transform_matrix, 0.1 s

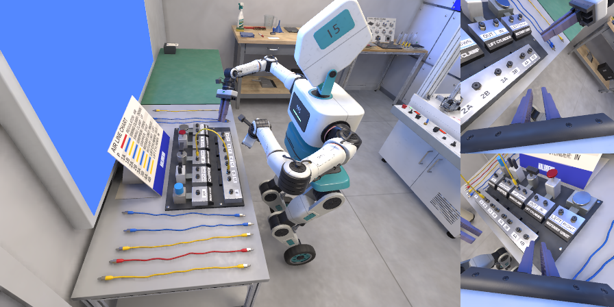R 462 -252 96, 23 50 -83, 53 -78 -33, 16. L 349 -59 100, 2 -66 -75, -56 -63 54, 24. Base. Camera 587 862 816, -13 -75 -65, -99 12 6
right matrix: 0.815 0.533 0.226 0.462 0.371 -0.781 0.503 -0.252 0.445 -0.326 -0.834 0.096; gripper: 0.016
left matrix: 0.828 -0.561 0.019 0.349 -0.411 -0.629 -0.660 -0.059 0.382 0.538 -0.751 0.100; gripper: 0.024
base: 0.000 0.000 0.000

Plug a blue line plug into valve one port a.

right matrix: 0.921 0.350 0.172 0.432 0.273 -0.894 0.356 -0.295 0.279 -0.281 -0.918 0.091
left matrix: 0.894 -0.448 0.009 0.336 -0.304 -0.621 -0.722 -0.117 0.329 0.642 -0.692 0.102
